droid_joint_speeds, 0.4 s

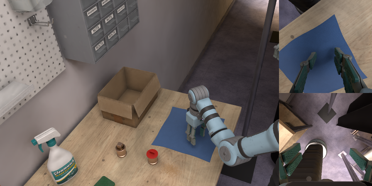R joints 70 0 45 0 -115 0, 552 -211 1127, 0 0 -100, 0 -100 0, 120. L joints 26 17 85 17 -111 13, 421 310 948, 0 -1 -100, -25 97 -1, 49. Torso joints 488. Camera -279 694 1855, 75 -17 -64, -30 -95 -10

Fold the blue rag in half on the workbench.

[-0.02, -0.01, 0.06, -0.01, -0.03, 0.01, 0.00, 0.40, -0.57, -0.38, -0.55, 0.00, -0.22, 0.65, 0.000]
